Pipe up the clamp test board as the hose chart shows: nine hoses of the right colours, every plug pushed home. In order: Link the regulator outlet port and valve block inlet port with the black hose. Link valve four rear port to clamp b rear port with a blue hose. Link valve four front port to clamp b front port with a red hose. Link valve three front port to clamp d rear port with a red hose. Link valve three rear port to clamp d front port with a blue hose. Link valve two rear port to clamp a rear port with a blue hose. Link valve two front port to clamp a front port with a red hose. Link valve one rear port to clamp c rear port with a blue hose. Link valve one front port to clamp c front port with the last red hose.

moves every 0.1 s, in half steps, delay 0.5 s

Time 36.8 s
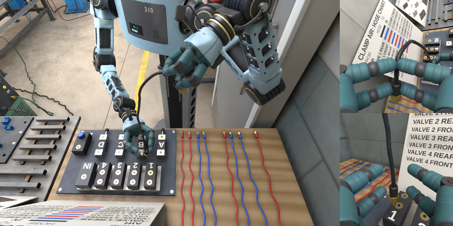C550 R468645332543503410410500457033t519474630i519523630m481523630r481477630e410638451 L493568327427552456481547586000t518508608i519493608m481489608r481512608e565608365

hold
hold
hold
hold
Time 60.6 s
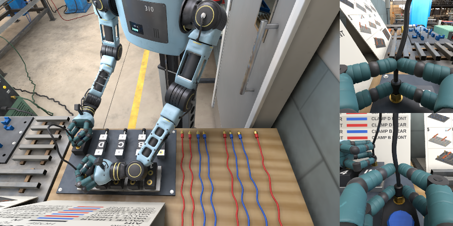C550 R395663354497499400400500503001t519492632i519509632m481514631r481492631e412641480 L406661320400502499500501600000t519507608i519493608m481489609r481510608e500629377

hold
hold
Rt500529481i500459469m500459471r500538470 Lm500519483r500482484
Rt500517489i500472481m500471483r500526482 Lt500493493i500511489m500514488r500487489
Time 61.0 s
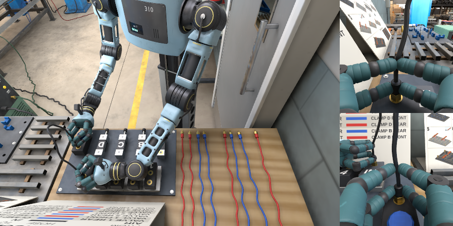C550 R395663354497500400400500503001t519492632i519509632m481514631r481492631e412641480 L406661320400503499499501600000t519507608i519493608m481489609r481510608e501630378

Rt500491498i500502497m500499497r500496497 Lt500503498i500499497m500502496r500499497
Rt500474500i500526500m500521500r500473500 Lt500511501i500489501m500493500r500507501
Rt500469500i500532500m500526500r500469500 Lt500512502i500487502m500492501r500508501
Ri500530500m500524500r500473500 Lt500510502i500487502m500492501r500508502
Rt500490500i500514500m500511500r500487500 Lt500504501i500494501m500496501r500505501
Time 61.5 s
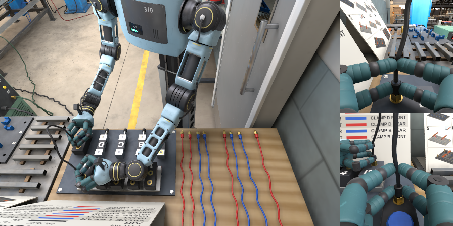C550 R394663354497500400400501503001t519492632i519509632m481514631r481492631e411641481 L406661320400503499499500600000t519507608i519493608m481489609r481511608e501630378

Rt500498500i500503500r500496500 Lt500501500i500498500r500502500
Rt500501500 Lt500499500i500501500
Rt500501500r500501500 Lr500499500
hold
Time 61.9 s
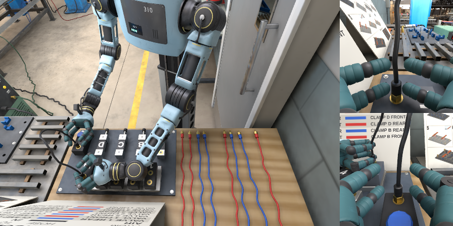C550 R394663354497500400400501503039t519471631i519526631m481528631r481474631e411641481 L406661320400503500500500600014t519516609i519486608m481484608r481515608e501630378

hold
R502498501 L503498502
R503490502 L519496501498500499500
R502482504 L535494503500498497500
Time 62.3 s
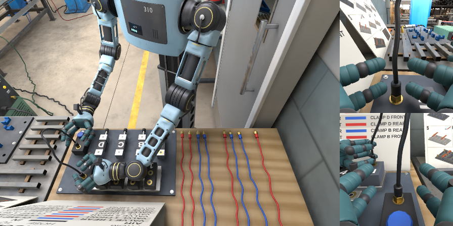C550 R394663354497500400400501503062t519461631i519539631m481539631r481461631e411641481 L406661320400503500500500600024t519520609i519480609m481480609r481520609e501630378

R503474507 L552492503500496493500
R505472511 L563492505499494487500
R506472516 L574492506499488480500
R505472521 L583494507501484474500
R506474526 L587496508502480470500
R508476530500500500500 L587496508504478466500
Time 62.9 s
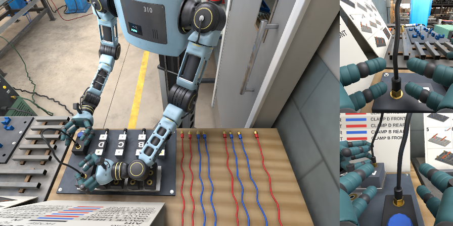C550 R394661354497500400400501503061t519462631i519539631m481539631r481462631e411641482 L409660320400504499499501600022t519519609i519481609m481480609r481519609e503632380

R510482531 L585498508505474465500
R512486531503498500500 L583500507505472465500
R514490532 L583502507508470464500
R519490533 L583504507510468465500
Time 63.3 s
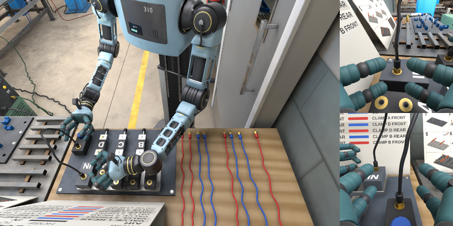C550 R395657357497501400400501503061t519462631i519539631m481539631r481462631e409640485 L422660320402517492492501600022t519519609i519481609m481480609r481519609e516638387

R522492535501498498500 L587506508514464463500
R526492536503496500500 L592506509515460462500
R531494536504496498500 L597506508518456464500
R535496534504494498500 L599508509520454465500
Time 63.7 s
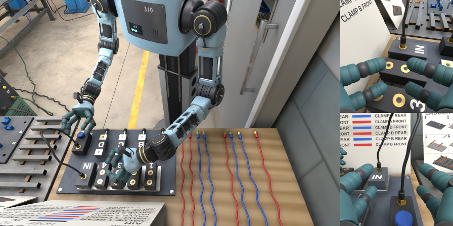C550 R396654362497502400400501503061t519462631i519539631m481539631r481462631e408638491 L437660321410538478477501597022t519519609i519481609m481480609r481519609e531641393

R540500533504494498500 L602510511521452466500
R547500531506494499500 L604510515525450468500
R555502529506492499500 L604510522526448470500
R562502527507492497500 L604510527528448474500
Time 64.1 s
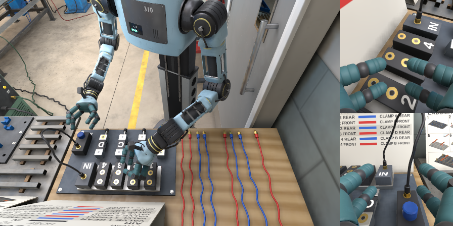C550 R400652368499504400400502501061t519462631i519539631m481539631r481462631e408636497 L452661322426558465457501590022t519519609i519481609m481480609r481519609e539641400

R570502522507490497500 L605510532529448476500
R576502517507488497500 L604508537529446479500
R587502512508486499500 L604508547531446480500
R595504508508484499500 L600508556532448483500
